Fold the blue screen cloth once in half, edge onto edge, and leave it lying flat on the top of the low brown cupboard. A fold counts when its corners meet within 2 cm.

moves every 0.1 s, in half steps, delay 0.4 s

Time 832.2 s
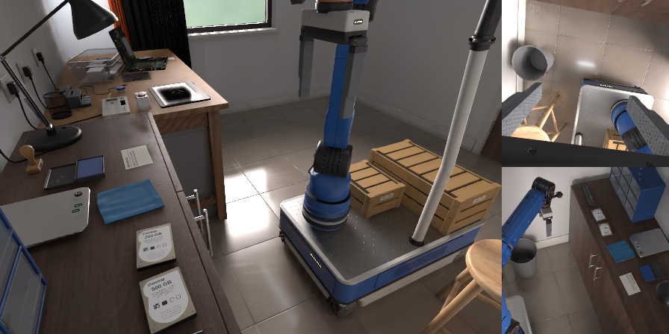C533 R535552390501600500459501591128

R391518499500500504460
R394520498501498503460
R394520498499498502464
R394522498
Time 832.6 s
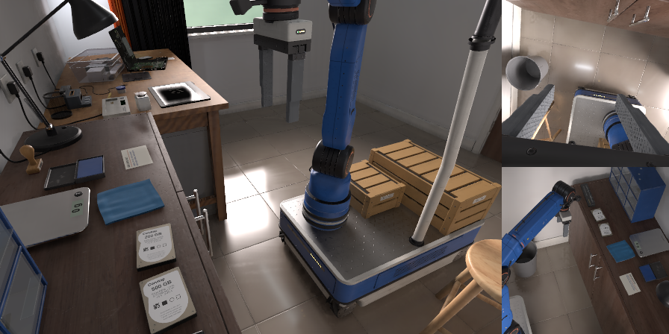C533 R515555390501600500457501590092

R394522498
R394524496501498503500
R396526497
R396526497
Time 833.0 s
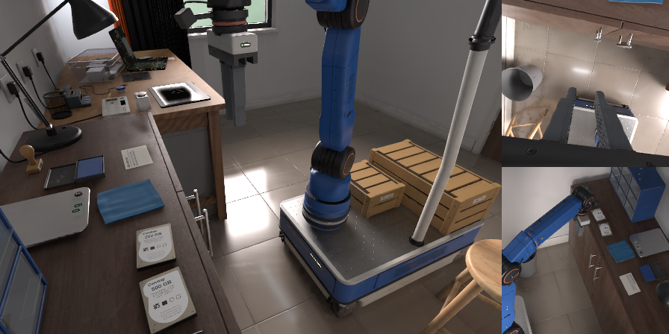C533 R489561390501600499457501590028

R396528499
R397530499499498502500
R398532498
R401536496501498503500
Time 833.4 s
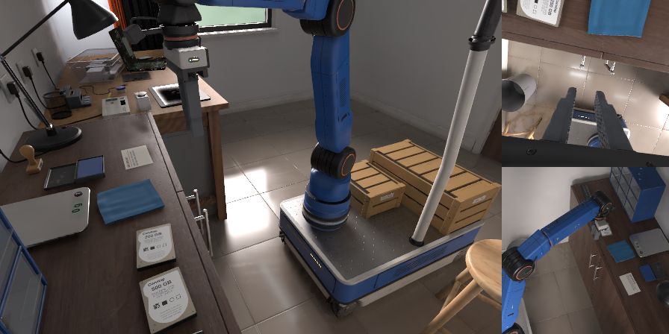C533 R466566390501600500456501590028

R401538496
R408538499499498502500
R419536499
R436530499
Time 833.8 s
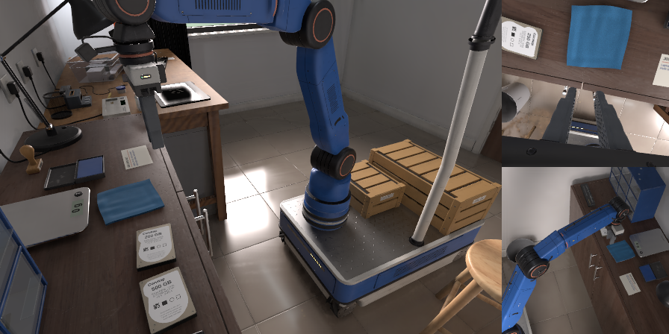C533 R444573390501600500455501589028

R454526497
R472514500
hold
R500496500
